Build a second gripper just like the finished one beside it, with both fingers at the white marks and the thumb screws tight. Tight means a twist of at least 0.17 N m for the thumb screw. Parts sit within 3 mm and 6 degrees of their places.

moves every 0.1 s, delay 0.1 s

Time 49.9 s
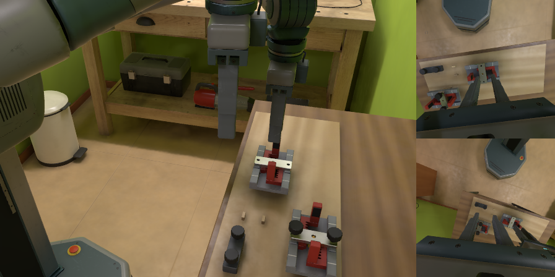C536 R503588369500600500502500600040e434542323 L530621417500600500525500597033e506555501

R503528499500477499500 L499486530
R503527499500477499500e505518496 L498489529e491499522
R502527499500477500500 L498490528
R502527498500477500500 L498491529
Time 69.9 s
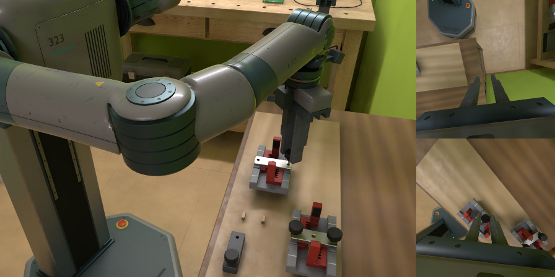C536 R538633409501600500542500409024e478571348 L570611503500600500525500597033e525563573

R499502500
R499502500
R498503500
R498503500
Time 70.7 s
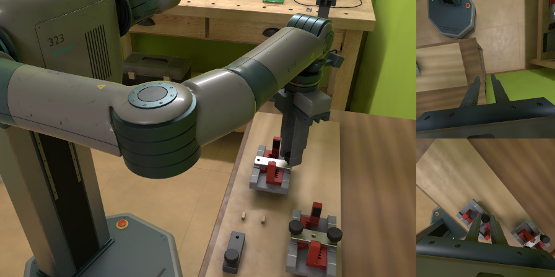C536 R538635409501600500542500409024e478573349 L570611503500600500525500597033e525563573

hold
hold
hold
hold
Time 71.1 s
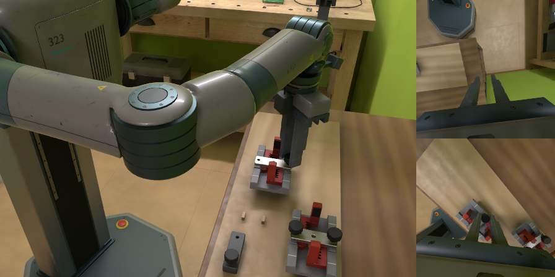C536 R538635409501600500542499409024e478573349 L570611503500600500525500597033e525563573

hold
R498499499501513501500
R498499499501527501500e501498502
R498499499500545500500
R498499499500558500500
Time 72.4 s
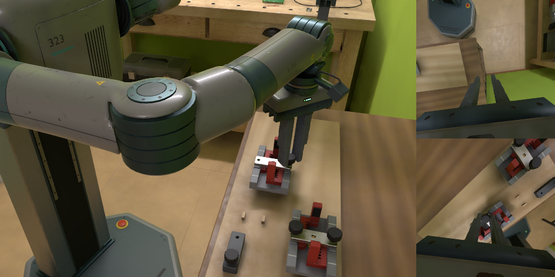C536 R538636410500600500403500476024e478570348 L570611503500600500525500597033e525564572

R498500501500570500500e501497502
R498500501500570500500
R499500501501571500500
R499500501501571500500e500496502
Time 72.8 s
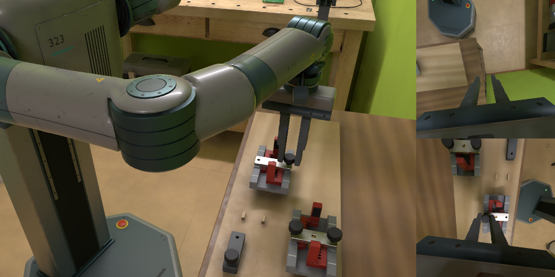C536 R538636410500600500416500554024e478569349 L570611503500600500525500597033e525563573

R499500500500571500500
R499500500500571500500
R499500500500571500500
R499500500500571500500e501496501
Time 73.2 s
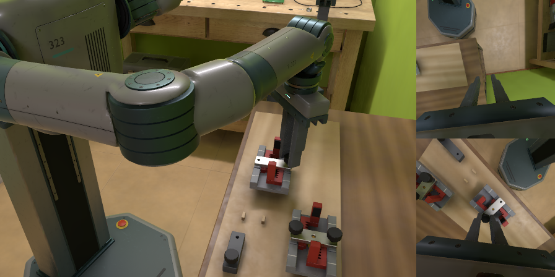C536 R538636410500600500483500598024e478568349 L570611503500600500525500597033e525564572

R499500500500570500500 Le501498499
R499500500500570500500e500494502
R499500499500571499500
R499500499500571500500
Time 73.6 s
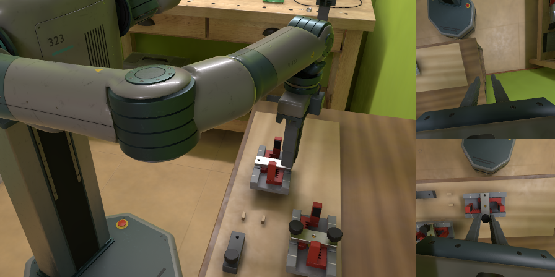C536 R538636410500600500560500580024e478566349 L570611503500600500525500597033e525564572

R499500499500571500500e500494502
R498500499500569500500
R498500499500560500500
R498500499500549500500
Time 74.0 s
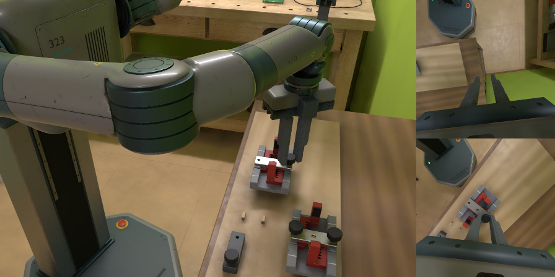C536 R538636410500600500599500512024e478563349 L570611503500600500525500597033e525564572

R498500499500531500500
hold
hold
hold
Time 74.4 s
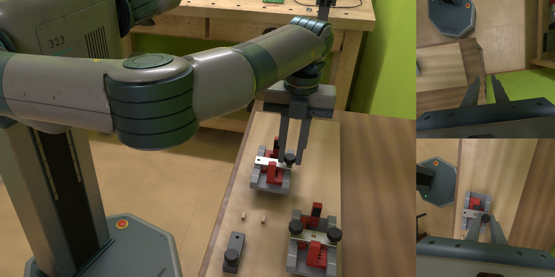C536 R538636410500600500597500477024e478563349 L570611503500600500525500597033e525564572

hold
hold
R498500499500500500507
hold
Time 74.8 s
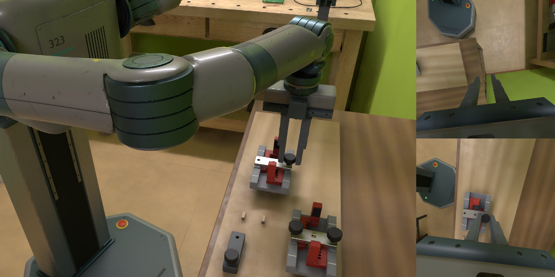C536 R538636410500600500597500476031e478563349 L570611503500600500525500597033e525564572

hold
hold
R498499499500493500500
R498499499500481500500
R498499499500465500500e501503501
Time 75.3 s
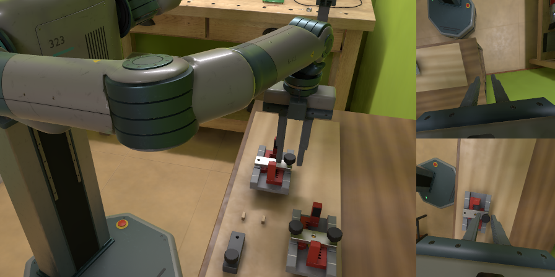C536 R538636409500600500598500480031e478563349 L570611503500600500525500597033e525564572

R499499500500449500500
R499499500500438500500
R499499500500432500500e502507501
R499499500500430499500
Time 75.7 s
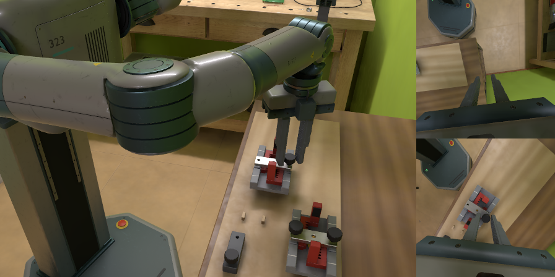C536 R538636409500600500593500537031e478565349 L570611503500600500525500597033e525564572

R498499499500429499500
R498500500500429500500
R499499500500429500500e502506503
R499499500500429500500
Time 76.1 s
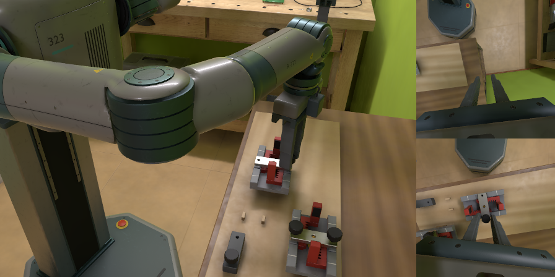C536 R538636410500600500536500593031e478567348 L570611503500600500525500597033e525563573

R499499500500430500500
R499498500500430500500
R499499499500430500500e502504502
R498499500500429499500 Le501500498
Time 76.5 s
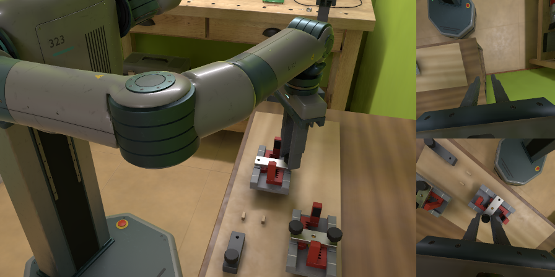C536 R538636410500600500456499590031e478569349 L570611503500600500525500597033e525563572

R499499499500429499500e501503502
R499500500500429499500
R499498500500429500500
R498499500500429500500e502503502
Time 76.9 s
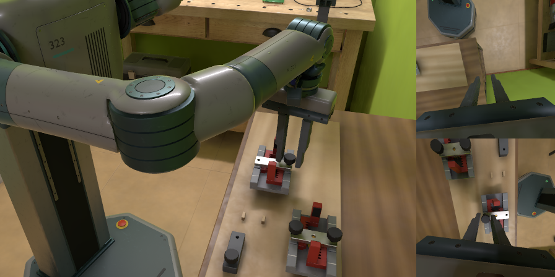C536 R538636410500600500404500529031e478571348 L570611503500600500525500597033e525564572

R498499500500430500500 Le502499499
R499499499500430499500
R499500500500430499500
R499499500500429499500
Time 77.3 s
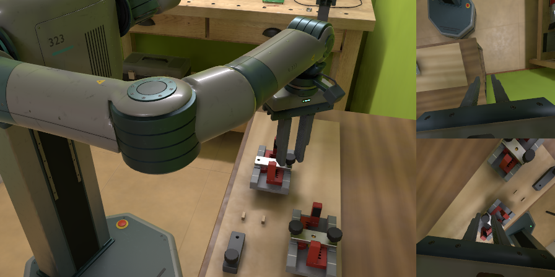C536 R538636410500600500414500449031e478571348 L570611503500600500525500597033e525564572

R499498500500429500500e501503502
R499498500500429500500
R498498500500429500500
R498499500500435499500
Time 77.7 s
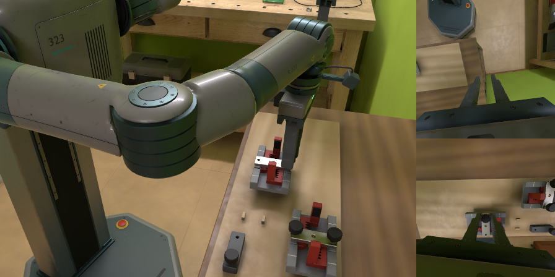C536 R538636409500600500479500402031e479572349 L570611503500600500525500597033e525563573

R498499499500445499500e500502501
R498500499500461500500 Le501501498
R498499499500478500500
R499498500
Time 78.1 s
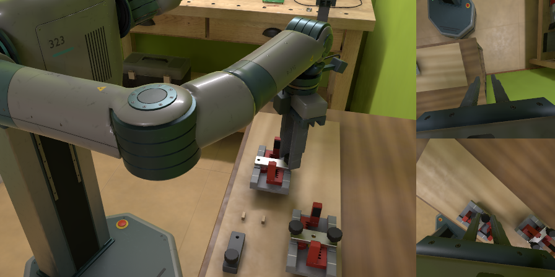C536 R538636409500600500538500407031e478572348 L570611503500600500525500597033e525564572

hold
hold
hold
hold
R499499500500500500497
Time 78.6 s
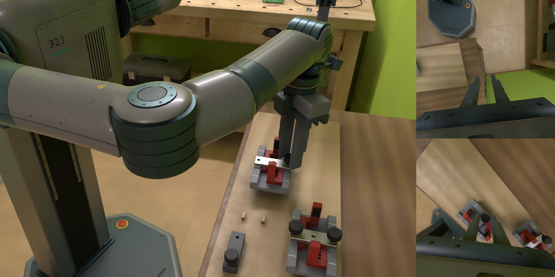C536 R538636409500600500542500409031e478572348 L570611503500600500525500597033e525564572

hold
R499499500500500500497
hold
R498499500500500500497
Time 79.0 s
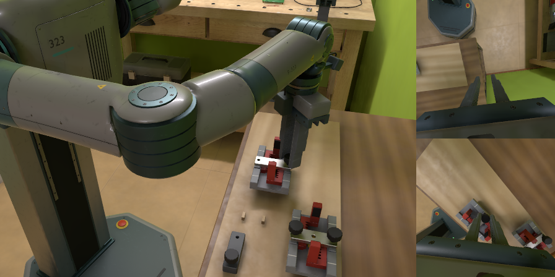C536 R538636409500600500542500409024e478572349 L570611503500600500525500597033e525564572

hold
R498499500500502500500
R498499500500512500500
R499499500500526500500
R499499500500544500500
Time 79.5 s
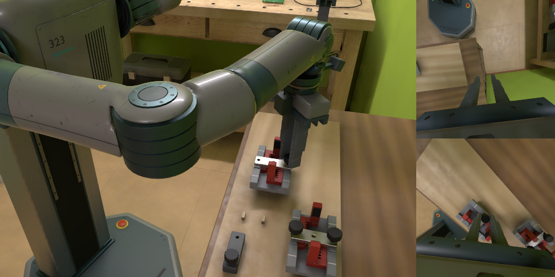C536 R538636409500600500531500405024e478572349 L570611503500600500525500597033e525564572

R499499500500558500500
R499499500500566500500e501498501
R499499499500569499500 Le501500498
R499499500500570499500e500496501
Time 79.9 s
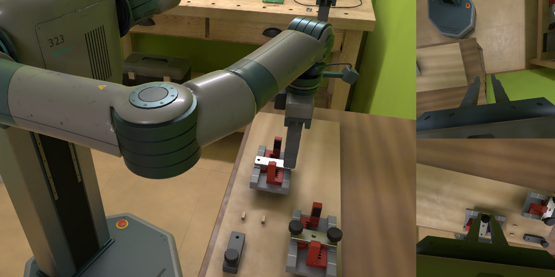C536 R538636410500600500461500408024e479572349 L570611503500600500525500597033e525563573

R498499500500571500500
R498499500500571500500
R498499500500571500500
R498499500500570500500e501496502
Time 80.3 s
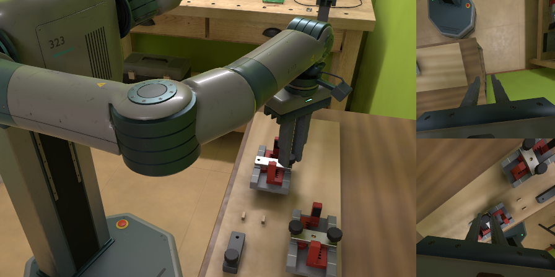C536 R538636410500600500406500466024e478571349 L570611503500600500525500597033e525564572

R498499500500570500500
R498499500500571500500
R498499500500571500500e501497502
R498499500500571500500
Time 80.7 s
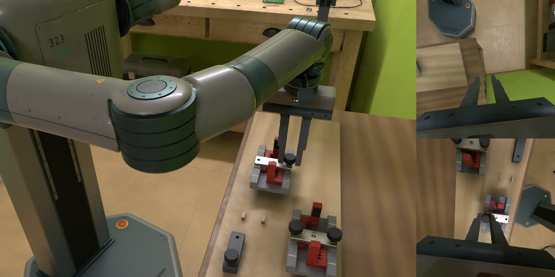C536 R538636410500600500411500545024e478570349 L570611503500600500525500597033e525563573

R498499500500571500500
R498499500500570500500e501496503
R498499501500570500500
R498499501500571500500
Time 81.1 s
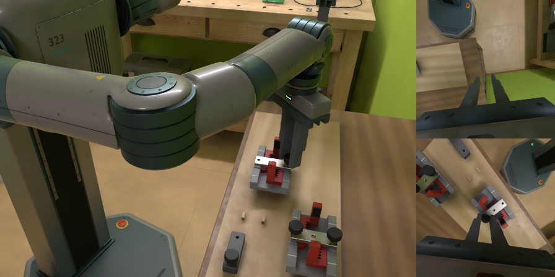C536 R538636410500600500472500596024e478568349 L570611503500600500525500597033e525563573

R498499500500571500500e501496502
R499499500501571500500 Le502501498
R499499500501571500500e500494502
R499500500500571500500
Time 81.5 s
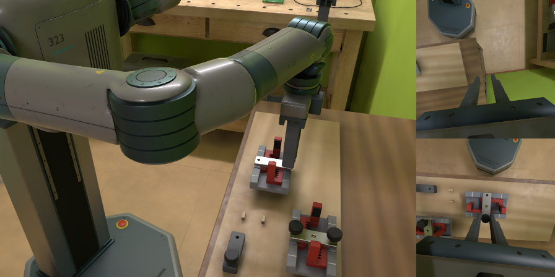C536 R538636410500600500552500585024e478567349 L570611503500600500525500597033e525564572

R499499500500570500500
R498499500500570500500
R498499500500569499500e500494502
R498499499500561500500
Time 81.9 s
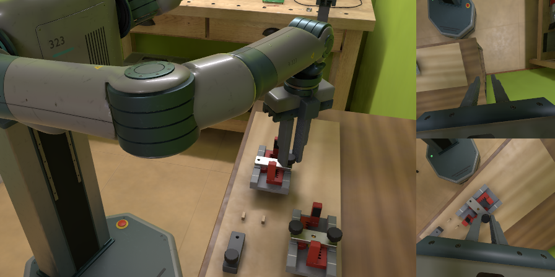C536 R538636410500600500598500521024e478565349 L570611503500600500525500597033e525564572

R498499499500549500500
R498498499500531500500
hold
hold
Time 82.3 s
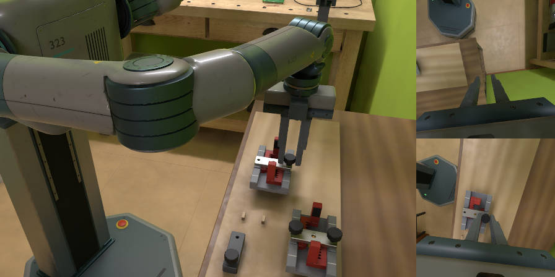C536 R538636409500600500597500477024e478563349 L570611503500600500525500597033e525564572

hold
R499498500
hold
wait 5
R498498500500500500508
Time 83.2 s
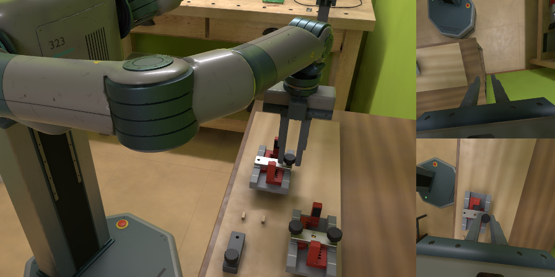C536 R538636409500600500597500476024e478563349 L570611503500600500525500597033e525564572

hold
hold
hold
R499499499500493500500
R499499499500481500500
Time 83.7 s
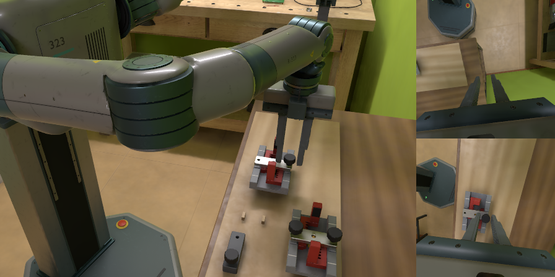C536 R538636409500600500597500477032e478563349 L570611503500600500525500597033e525564572

R499499500500465500500e502503501
R498499500500449500500
R498499500500438500500
R498500500500432500500
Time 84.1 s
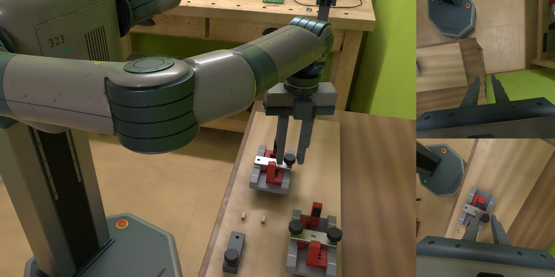C536 R538636410500600500598500519032e478565349 L570611503500600500525500597033e525563573

R499500500500430500500e501507501
R499499500500430500500
R499498500500430500500
R498498500500430500500
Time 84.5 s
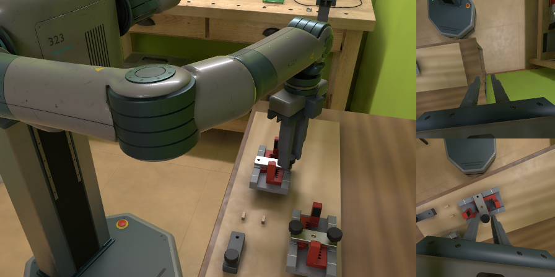C536 R538636410500600500554500584032e478567349 L570611503500600500525500597033e525563573

R498499499500429500500e501506501
R498500499500429500500
R499499500500429500500
R499499500500429500500e501505502
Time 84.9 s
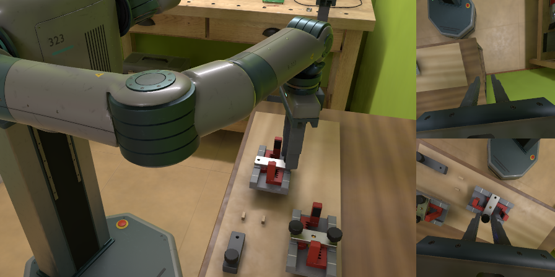C536 R538636410500600500475500597032e478569348 L570611503500600500525500597033e525564572

R499499500500430500500
R499499500500430500500
R499498500500430500500e501504502
R499499500500429499500
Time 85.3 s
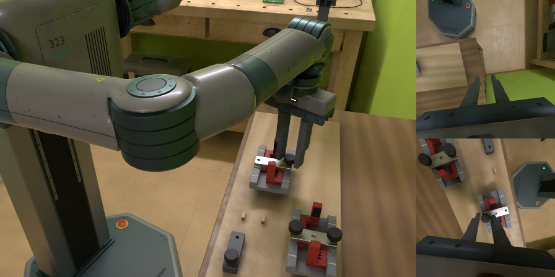C536 R538636410499600500412499548032e478570349 L570611503500600500525500597033e525564572

R499499499500429499500
R499499499500429500500e501503501
R499499499500429500500
R499499500500429500500
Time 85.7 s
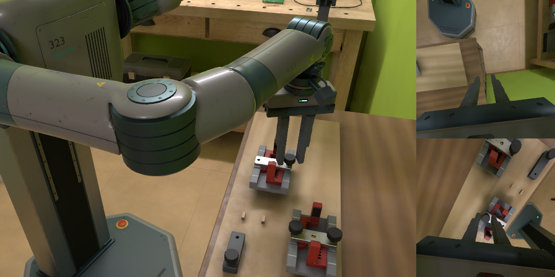C536 R538636410500600500405500468032e478571349 L570611503500600500525500597033e525563572

R498500500500430500500
R499499500500430499500e501503502
R499499499500430499500
R499499499500429500500
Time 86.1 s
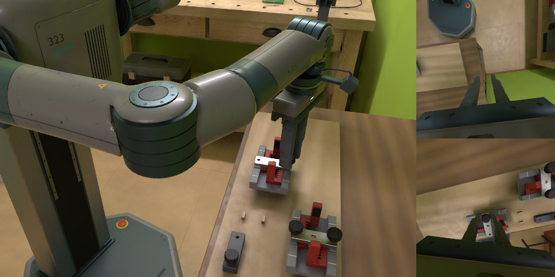C536 R538636410500600500459500409032e478572349 L570611503500600500525500597033e525564572

R498498500500435500500e501502502
R498499500500445500500
R498499500500460500500
hold
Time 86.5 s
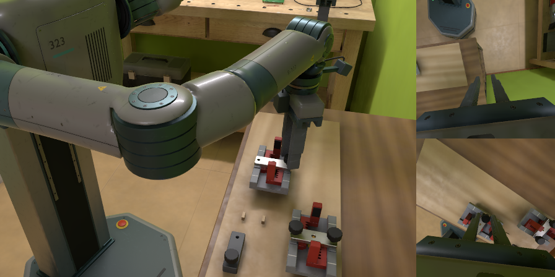C536 R538636409500600500529500404032e478573349 L570611503500600500525500597033e525564572

R499499500500490500500
hold
hold
hold
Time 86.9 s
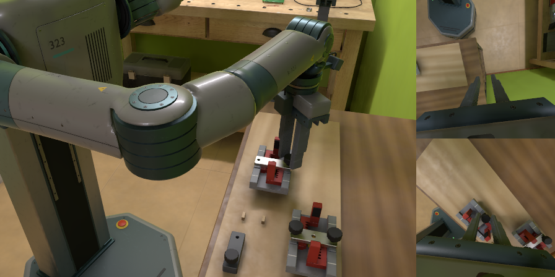C536 R538636409500600500542500409032e479573349 L570611503500600500525500597033e525564572

hold
hold
hold
R498500499
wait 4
R498499500500500500497
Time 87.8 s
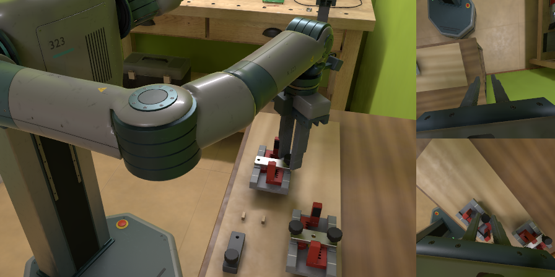C536 R538636409500600500542500409032e478573349 L570611503500600500525500597033e525564572

hold
R498499500500500500497
hold
R499499499500500500497
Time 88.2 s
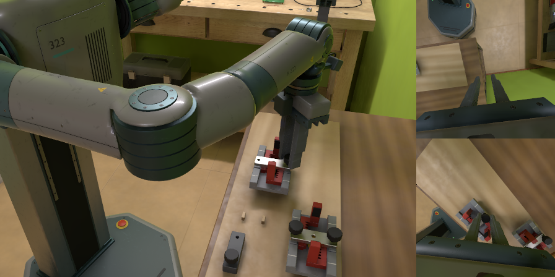C536 R538636409500600500542500409026e478573349 L570611503500600500525500597033e525564572

hold
R499499500500502500497
R498499500500513499500
R498499500500527499500
